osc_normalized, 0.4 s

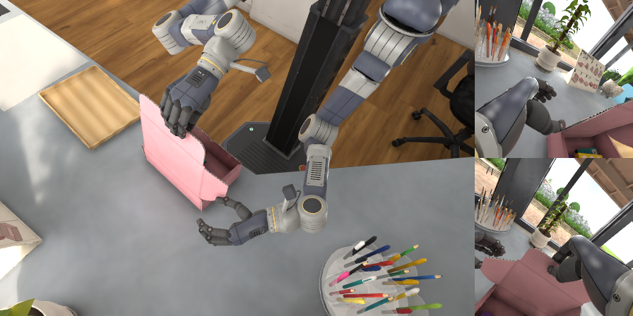R 571 0 1037, 43 6 -90, 90 8 43, 0, tips 15 39 124, 17 52 124, 5 51 125, -12 51 121, -28 56 108. L 619 135 890, 12 -93 -34, -99 -13 0, 56, tips 15 -12 124, 21 -82 125, 4 -83 126, -12 -82 121, -28 -84 109. Base. Camera 808 282 1554, -45 -26 -86, -65 75 11

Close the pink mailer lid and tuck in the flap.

[0.126, 0.002, 0.004, 0.007, 0.137, -0.008, 1.00, -0.007, -0.001, 0.000, 0.000, -0.008, -0.006, 0.000, 0.000, 0.000, 0.000, 0.000, 0.000, 0.000, 0.000, 0.000, -0.028, -0.060, -0.016, 0.010, -0.009, -0.091, -0.18, 0.000, 0.000, 0.000, 0.000, 0.000, 0.000, 0.000, 0.000, 0.000, 0.000, 0.000, 0.000, 0.000, 0.000, 0.000, 0.000, 0.000, 0.000]
